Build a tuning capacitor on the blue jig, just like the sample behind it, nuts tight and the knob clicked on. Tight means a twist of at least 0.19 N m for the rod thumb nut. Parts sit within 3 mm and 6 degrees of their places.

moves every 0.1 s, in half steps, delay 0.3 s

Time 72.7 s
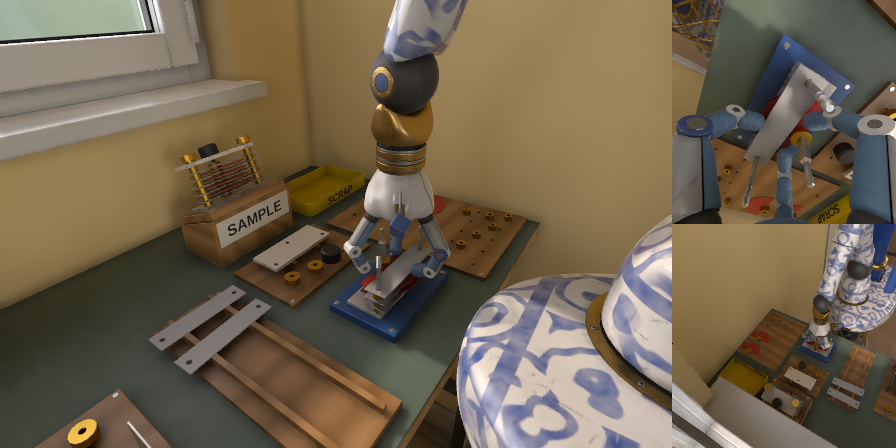C529 R518578360500600500420500560048t500468632i528516633m472516632e546445329

R524438521499494498500t500511500i490494500m510494500
R543460542499490498500t500506500i496497500m504497500
R561482559499486498500t500504500i495497500m504497500
R575496570500482500500t500499499i498499499m501499499
R581504574502480499500t500500499i497499498m503499498
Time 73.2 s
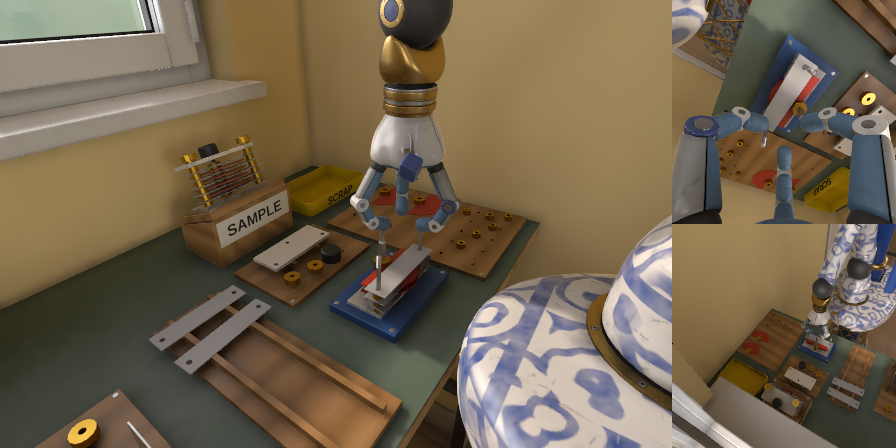C529 R522561364499600500418499558031t500477633i521512633m479512633e559440321

R579524570501480497500t500502500i498499500m502499500
R569546564501484497500t500501500i498499499m502499499
R552568546502488499500t500501501i500500501m500500501
R538582531502492499500t500501500i499499500m501499500
R519578517502496499500i498499499m502499499
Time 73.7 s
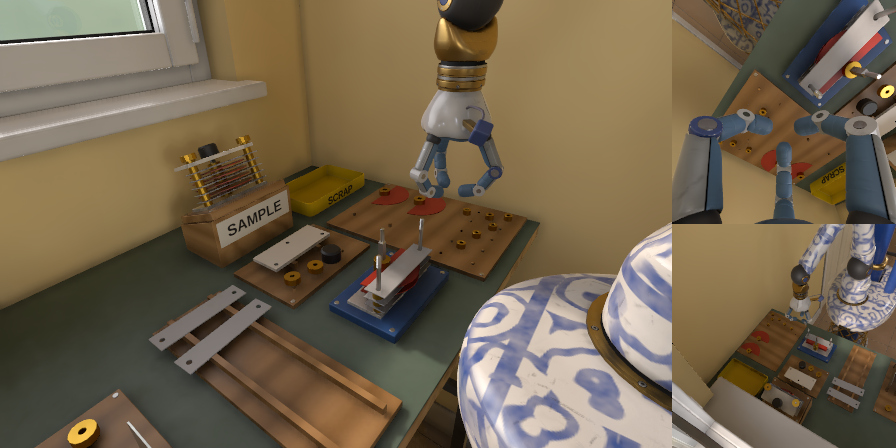C529 R544565383500600499409500542024t500479632i517510632m483510632e559442331

R504566507t500501500i500500501m500500501
R500546500
R500528500i501501501
R500512500
hold
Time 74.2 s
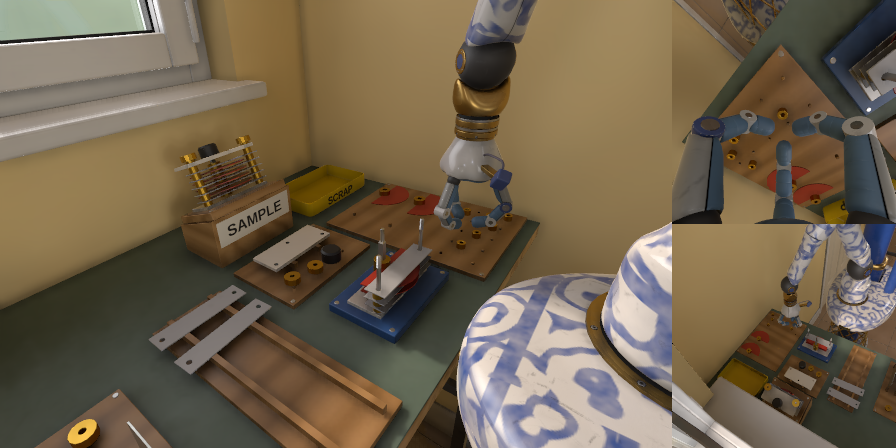C529 R549583388500600499408500539023t500480632i517510632m483510632e555450348

hold
R502512499
R503522501
R501526502
R500522500t500503500i498498500m503499500
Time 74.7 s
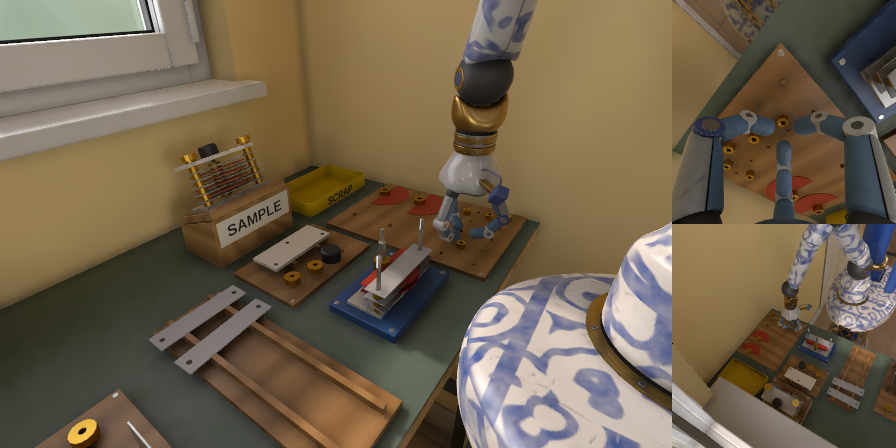C529 R549586388500600500408500539023t500480632i517510633m483510633e555452350

R499516498t500505500i496497500m505497500
R500508500i496497500
Rt500504500i495498500m505497500
R500500500t500504500i495498500m505497500
Rt500499500i499500499m501500499
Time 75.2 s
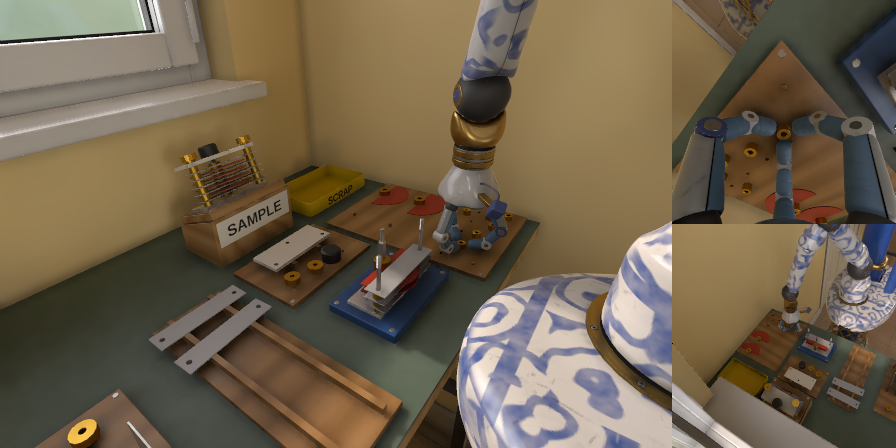C529 R550591388500600500408500539015t500484632i514508633m487508633e554455354

R500498500t500502498i496497496m504498496
R500484500t500505496i492495493m508495493
R500464500t500508495i490494492m511494492
R498430497
R493404492500498500500t500506496i490495494m509495494
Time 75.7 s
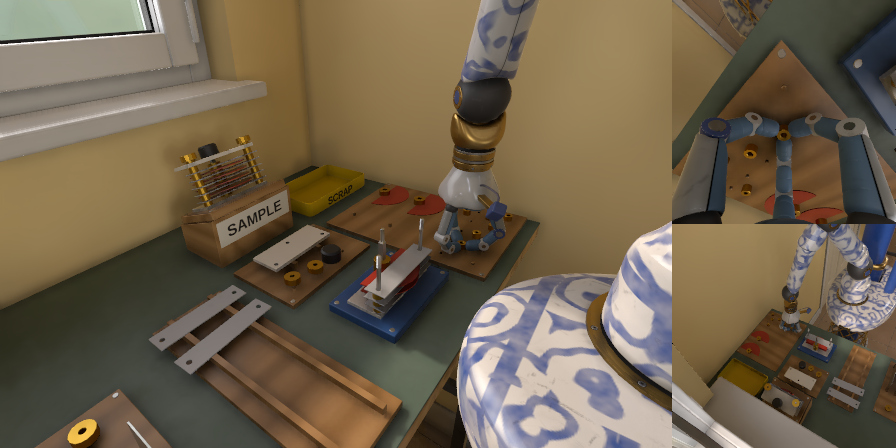C529 R550590388500600500408500539010t500486632i512506632m489506632e554454353

R479394475500496500500
R462402457499492498500
R439428433499488498500
R420456417497484499500
R411478408497482499500
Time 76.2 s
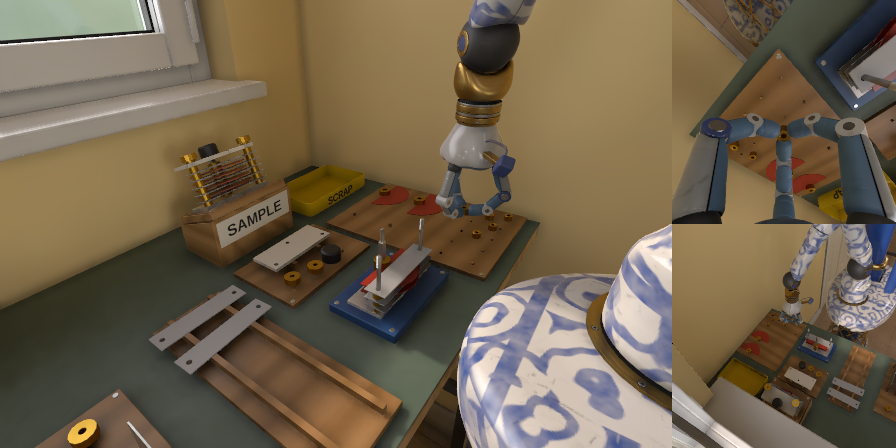C529 R546569385500600501407499537009t500487631i511506632m489506632e560442331

R412494405498482501500
R413502404498482501500
R419504415498484501500
R436510433498488501500
R455518450497490502500
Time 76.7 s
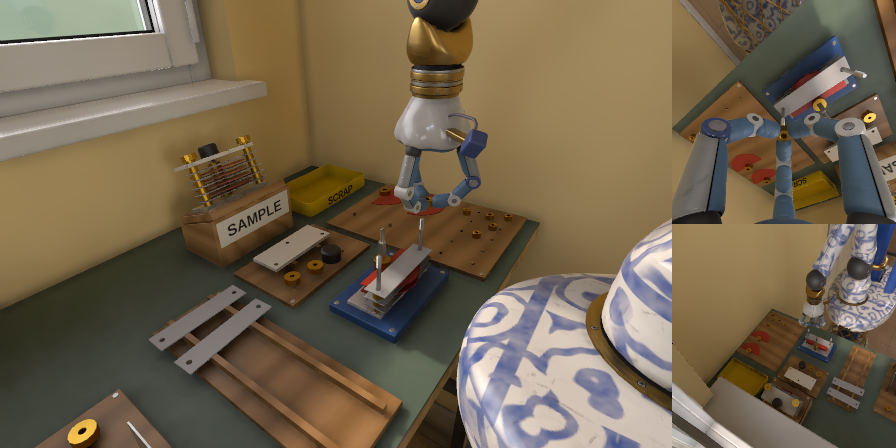C529 R524560362500600501403500522009t500487631i511506632m489506632e560439318

R477522472
R491522489498498501500
R498514497
hold
R502500499
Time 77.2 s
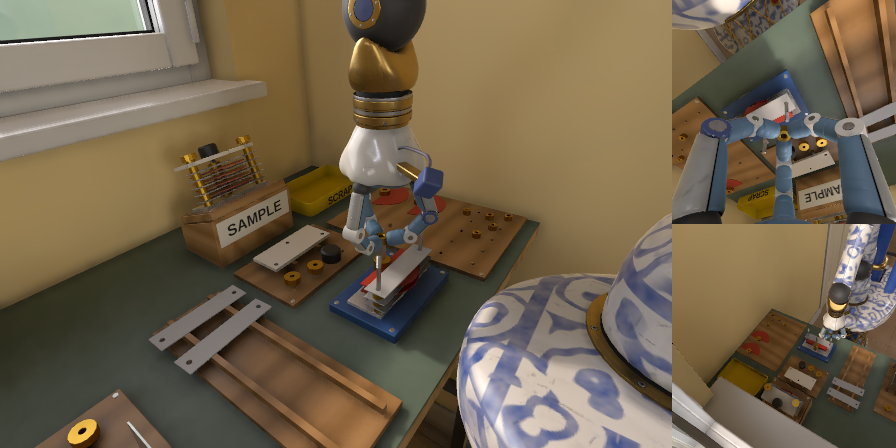C529 R511565348500600500401500514009t500487631i511506632m489506632e555440319

hold
R500500500
R498502501
R497506499
R499510498
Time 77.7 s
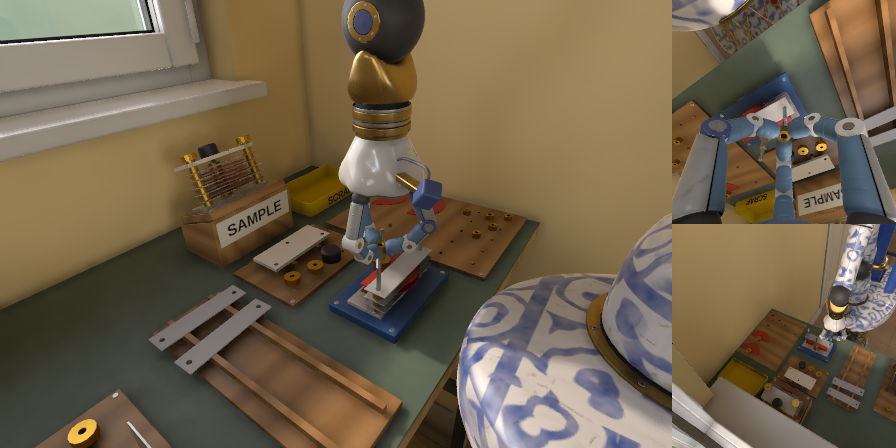C529 R511565348500600500401500513009t500487631i511506632m489506632e554440319

R500516500
R500526500
R500534500
R502542499
R503546501
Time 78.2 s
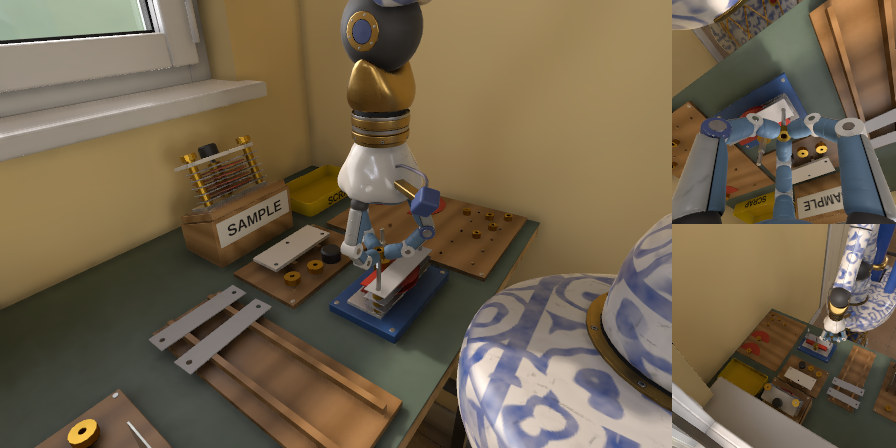C529 R511569348500600500401500513009t500487631i511506632m489506632e551441321

R501538502i491494493
R501524502t500505497i493495495m507496496
Rt500502499i497498499m503499499
Rt500499500i500501500m499500500
Ri501501500m499501500
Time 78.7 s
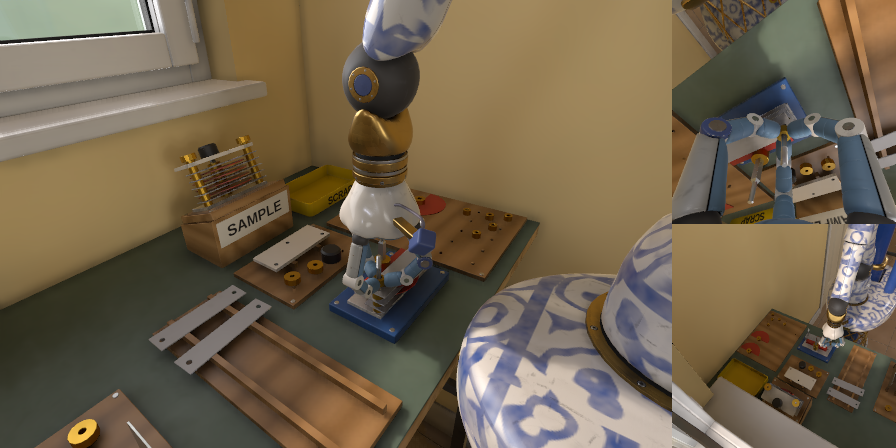C529 R511580348500600500401500513009t500487631i511506632m489506632e543445327

Rt500498499i501501499m498501499
Rt500498499i502501499m498501499
Rt500496500i503502500m496502500
Ri503502500m497501500
Rm497502500
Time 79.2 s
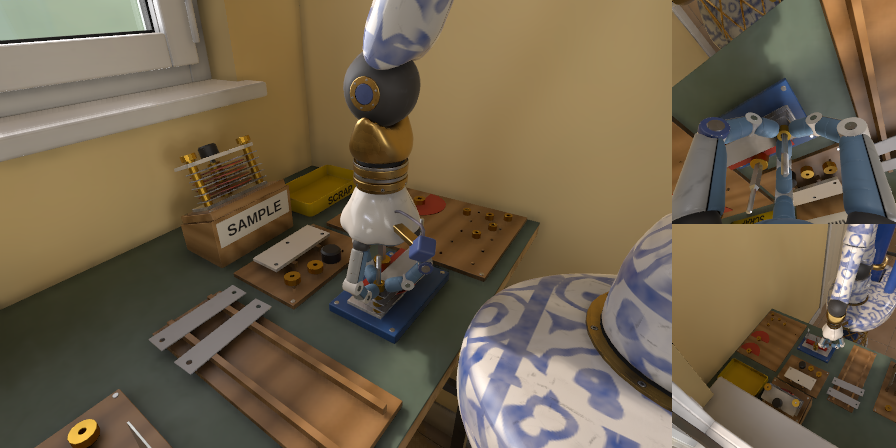C529 R511580348500600500401500513014t500484631i513508632m487507632e543445327

Ri502501500m498501500
R500498500t500499501m499501501
R500486500
R500468500
R502440499
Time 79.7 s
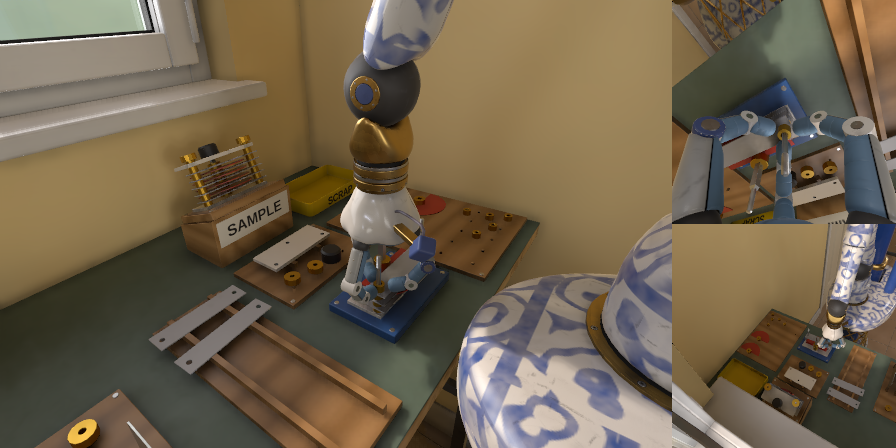C529 R511580348500600500401500513022t500481632i517510632m483509632e543445327

R505420504
R516426516
R530442533
R549466557
R569486576
